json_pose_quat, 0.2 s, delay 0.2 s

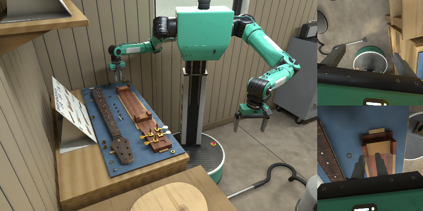R -7 -571 126, 1 0 -100, -44 90 0, 24. L 701 130 197, 0 0 -100, 0 -100 0, 110. Base. Camera 1524 -257 833, -85 -1 -52, 0 100 -2
{"right": {"position": [-0.007, -0.571, 0.126], "rotation": [0.006, -0.224, 0.975, 0.001], "gripper": 0.024}, "left": {"position": [0.701, 0.130, 0.197], "rotation": [0.000, -1.000, -0.001, 0.001], "gripper": 0.110}, "base": [0.000, 0.000, 0.000]}

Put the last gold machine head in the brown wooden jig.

{"right": {"position": [-0.130, -0.567, 0.125], "rotation": [0.003, -0.100, 0.995, 0.001]}, "left": {"position": [0.702, 0.131, 0.197]}}
